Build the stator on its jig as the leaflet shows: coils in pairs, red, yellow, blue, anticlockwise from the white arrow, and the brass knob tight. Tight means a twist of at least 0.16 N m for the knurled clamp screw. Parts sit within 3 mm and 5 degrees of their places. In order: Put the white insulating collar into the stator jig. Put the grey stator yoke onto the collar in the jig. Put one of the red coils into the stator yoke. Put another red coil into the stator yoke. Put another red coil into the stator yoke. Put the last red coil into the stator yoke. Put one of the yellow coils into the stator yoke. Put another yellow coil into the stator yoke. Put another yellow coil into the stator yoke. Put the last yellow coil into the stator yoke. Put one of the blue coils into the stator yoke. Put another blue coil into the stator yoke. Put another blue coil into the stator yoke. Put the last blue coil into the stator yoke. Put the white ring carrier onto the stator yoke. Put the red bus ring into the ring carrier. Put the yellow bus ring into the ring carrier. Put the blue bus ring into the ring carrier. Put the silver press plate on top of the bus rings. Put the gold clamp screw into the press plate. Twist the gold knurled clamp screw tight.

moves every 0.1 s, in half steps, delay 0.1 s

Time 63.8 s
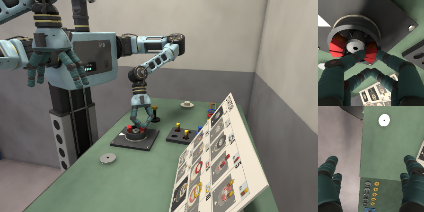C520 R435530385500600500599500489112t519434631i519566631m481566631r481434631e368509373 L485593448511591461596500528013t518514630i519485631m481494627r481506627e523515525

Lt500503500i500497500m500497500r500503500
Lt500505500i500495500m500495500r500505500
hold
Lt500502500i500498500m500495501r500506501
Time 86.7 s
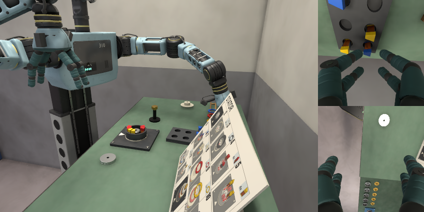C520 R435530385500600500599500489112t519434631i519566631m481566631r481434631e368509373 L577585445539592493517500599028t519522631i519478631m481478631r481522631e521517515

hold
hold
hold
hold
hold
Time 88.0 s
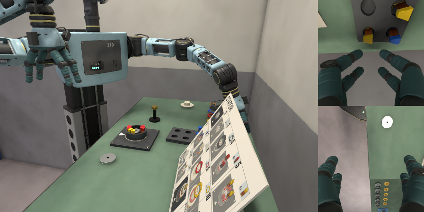C520 R428529393500600499596500473112t519434631i519566631m481566631r481434631e359509389 L583586428538592486532501595028t519522631i519478631m481478631r481522631e531519504

hold
hold
hold
hold
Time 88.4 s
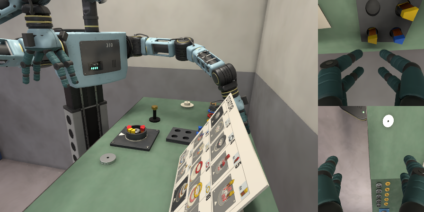C520 R426530391500600500596500473112t519434631i519566631m481566631r481434631e358509390 L582585426538591487532500595028t519522631i519478631m481478631r481522631e532519504

hold
hold
L498498502
hold
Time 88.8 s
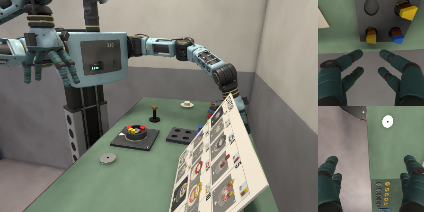C520 R427530391500600500596500473112t519434631i519566631m481566631r481434631e358509390 L582586427538591487532500595028t519522631i519478631m481478631r481522631e532519504

hold
hold
L500506504
L501512506
L501518506
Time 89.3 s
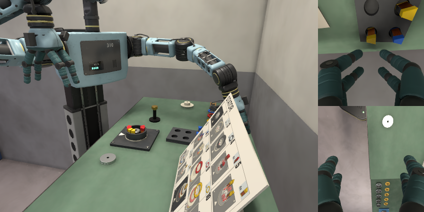C520 R427530391500600500596500473112t519434631i519566631m481566631r481434631e358509390 L582586427538591487532500595028t519522631i519478631m481478631r481522631e532519504

L501518506
L500514504
hold
hold
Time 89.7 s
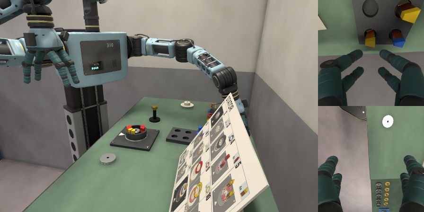C520 R427530391500600500596500473112t519434631i519566631m481566631r481434631e358509390 L583589427538591486532500595028t519522631i519478631m481478631r481522631e532520504

hold
hold
L496510504
L494522501500502500500
L494530501
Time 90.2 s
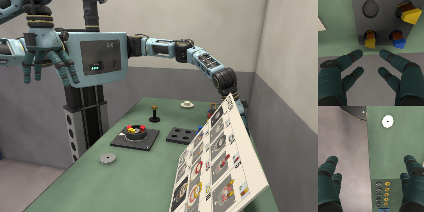C520 R427530391500600500596500473112t519434631i519566631m481566631r481434631e358509390 L582590427538591487532500595028t519522631i519478631m481478631r481522631e532521503

L496532502t500495500i500506500m500506500r500495500
L498526504
L498516504t500495500m500506500r500495500
Lt500495500i500505500m500505500r500495500
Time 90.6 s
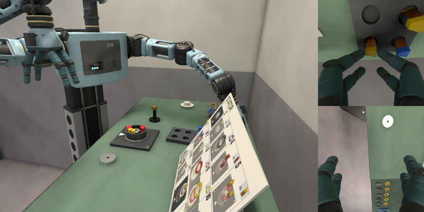C520 R427530391500600500596500473112t519434631i519566631m481566631r481434631e358509390 L582595427538591486533500594020t519518631i519482631m481483631r481518631e531523503

Lt500498499i500504498m500505498r500496499
Lt500492497i500513495m500513495r500488496
Lt499487494i500522490m500520490r500481491
Lt499485494i500523489m500520490r500480490
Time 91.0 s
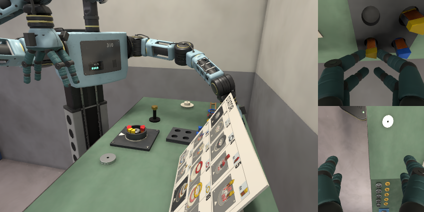C520 R427530391500600500596500473112t519434631i519566631m481566631r481434631e358509390 L582595427538591486533500594015t519516630i519485631m481491629r481511629e531524503

Lt500485494i500524489
hold
hold
hold
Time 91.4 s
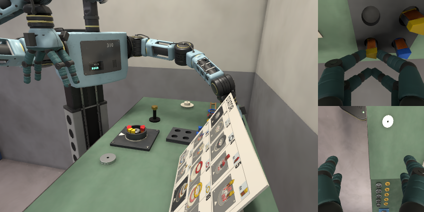C520 R427530391500600500596500473112t519434631i519566631m481566631r481434631e358509390 L582595427538591486533500594013t519515630i519486631m481496627r481507627e531524503

L500496504
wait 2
L498484504
L498468504
L498442504
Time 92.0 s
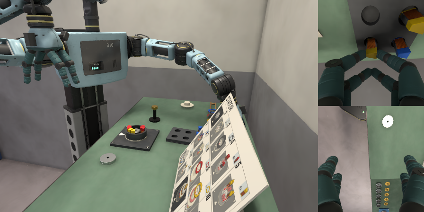C520 R427530391500600500596500473112t519434631i519566631m481566631r481434631e358509390 L582595427538591486533500594013t519515630i519486631m481496627r481507627e531523503

L494422505
L473418510500504500500e514452523
L446426518500506500500e519448540
L407446528500512500500e522446554
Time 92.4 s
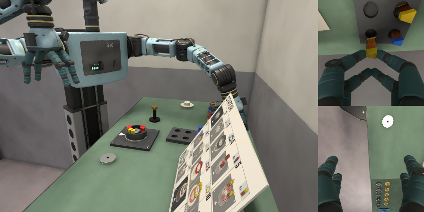C520 R427530391500600500596500473112t519434631i519566631m481566631r481434631e358509390 L581585427538591486534500594013t519515630i519486631m481496627r481507627e533518506

L374466538500516500500e521454562
L350482543502518500500
L337492546502520502500
L333496548502520502500
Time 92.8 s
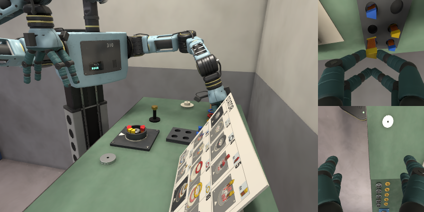C520 R427530391500600500596500473112t519434631i519566631m481566631r481434631e358509390 L567578431538591483539500592013t519515630i519486631m481496627r481507627e536510516

L333498548502522502500
L333500548502522502500e501484514
L333500548502522502500e498484502
L331500548502520502500e493486483
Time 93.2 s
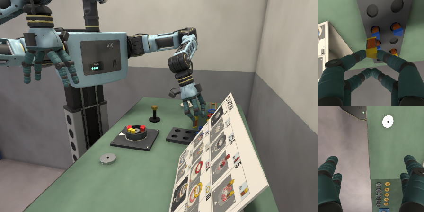C520 R427530391500600500596500473112t519434631i519566631m481566631r481434631e358509390 L538577438536591479551500586013t519515630i519486631m481496627r481507627e538507522

L331500548502520502500e492488473
L331500548502522502500e487488459
L335500548502522502500
L346504545502520502500
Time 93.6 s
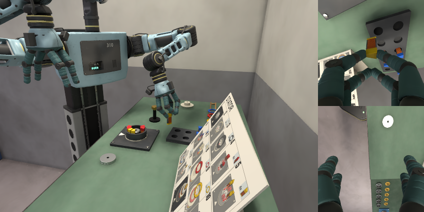C520 R427530391500600500596500473112t519434631i519566631m481566631r481434631e358509390 L512577445533591475560500580013t519515630i519486631m481496627r481507627e536505518

L362510540500518502500
L395518531
L430520522500508502500
L463516513
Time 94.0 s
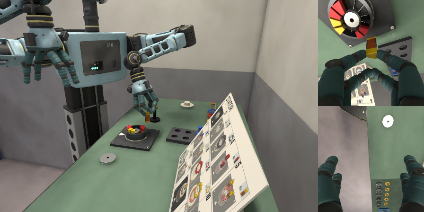C520 R427530391500600500596500473112t519434631i519566631m481566631r481434631e359509390 L492578451531591472567500574013t519515630i519486631m481496627r481507627e533505508

L483510509
L494504505
hold
hold
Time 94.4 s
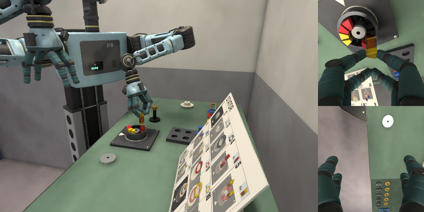C520 R427530391500600500596500473112t519434631i519566631m481566631r481434631e359509390 L485580452530591472569500573013t519515630i519486631m481496627r481507627e531506505

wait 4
L502500502
hold
hold
hold
L498502502500504500500
L496506502500506500500
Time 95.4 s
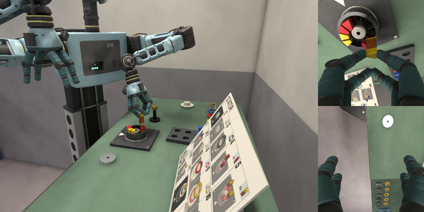C520 R427530391500600500596500473112t519434631i519566631m481566631r481434631e359509390 L485581452529591472569500572013t519515630i519486631m481496627r481507627e531506505

L496518502500506500500
L498530504
L498542504
L500550504
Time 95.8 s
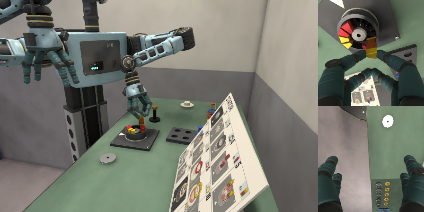C520 R427530391500600500596500473112t519434631i519566631m481566631r481434631e359509390 L485582452529591471571500571013t519515630i519486631m481496627r481507627e531508504

L500550502
L500546502e493520485
L500530504e497510492
L498516504
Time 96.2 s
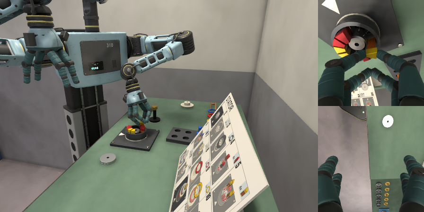C520 R427530391500600500596500473112t519434631i519566631m481566631r481434631e359509390 L485591452529591471571500570013t519515630i519486631m481496627r481507627e531512502

L500506504
hold
hold
hold
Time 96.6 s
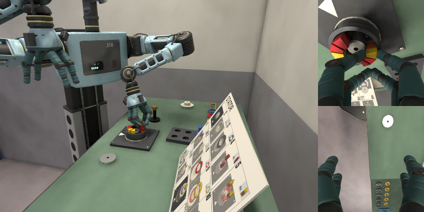C520 R427530391500600500596500473112t519434631i519566631m481566631r481434631e358509390 L485593452529591471571500570013t519515630i519486631m481496627r481507627e531512502

L500498502t500493498i500512495m500507497r500493497
Lt500501500i500501500m500501500r500501500
L500496502t500502500i500498500m500498500r500502500
Lt500504500i500496500m500496500r500504500
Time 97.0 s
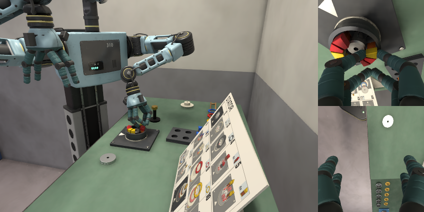C520 R427530391500600500596500473112t519434631i519566631m481566631r481434631e359509390 L485593452529591471571500570016t519516631i519485631m481495628r481508628e531512502

Lt500503500i500496500m500496500r500503500
hold
Li500497500m500492502r500506502
Lm500490502r500508502
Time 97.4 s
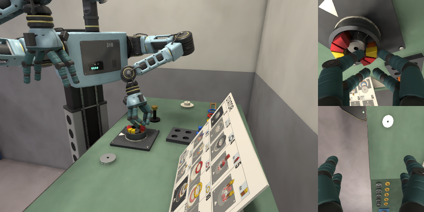C520 R427530391500600500596500473112t519434631i519566631m481566631r481434631e359509390 L485593452529591471571500570023t519520631i519481631m481491628r481511628e531512502

L500498504m500490503r500508503
L502486504t500501501m500493502r500506502
L508472503t500502500i500499500m500495501r500505501
L532460499500496500500
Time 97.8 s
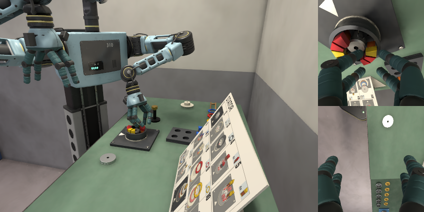C520 R427530391500600500596500473112t519434631i519566631m481566631r481434631e359509390 L485592452529591471571500570025t519520631i519479631m481481630r481519631e531512502

L565456495500490500500i500499500
L607464493500484500500
L639476490500480500500m500499500
L659490489500476500500
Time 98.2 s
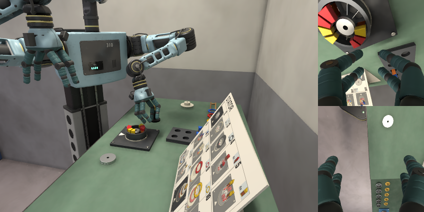C520 R426530391500600500596500473112t519434631i519566631m481566631r481434631e359509390 L496586451530591473567500574027t519522631i519478631m481479631r481522631e534508509

L670496488500474498500e521496580
L672498488500474498500e515500565
L674500487500474498500e510502551
L674500487498474498500e507504539
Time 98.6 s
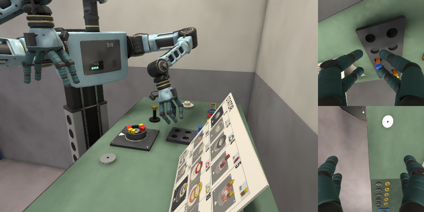C520 R427530392500600500596500473112t519434631i519566631m481566631r481434631e358509390 L522585449533592478557500582027t519522631i519478631m481478631r481522631e538508523

L676500487498474498500
L676500489498472498500
L672502488500474498500
L659506489500476498500
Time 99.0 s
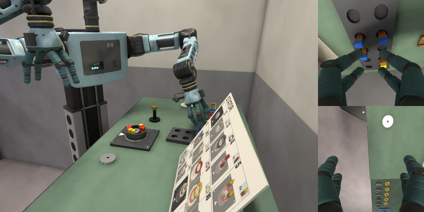C520 R427530392500600500596500473112t519434631i519566631m481566631r481434631e358509390 L550585446536592482544500590027t519522631i519478631m481478631r481522631e539509528

L643510490500478498500
L607516493498484498500
L571520496498488498500
L536518499
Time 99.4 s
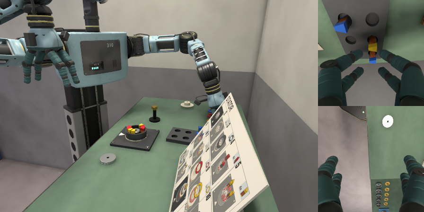C520 R427530391500600500596500473112t519434631i519566631m481566631r481434631e358509390 L571587445537592487534500594027t519522631i519478631m481478631r481522631e539512525

hold
hold
L500500500
hold
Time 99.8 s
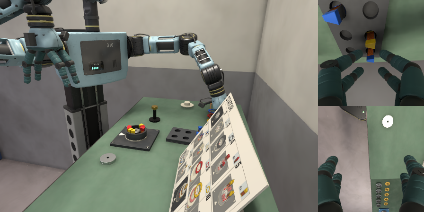C520 R427530392500600500596500473112t519434631i519566631m481566631r481434631e358509390 L575589444538592487532500595027t519522631i519478631m481478631r481522631e539514523

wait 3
L498498502
hold
L498498502
hold
hold
L498510502e499500492
L498522502e499506492
L498532502e497508488
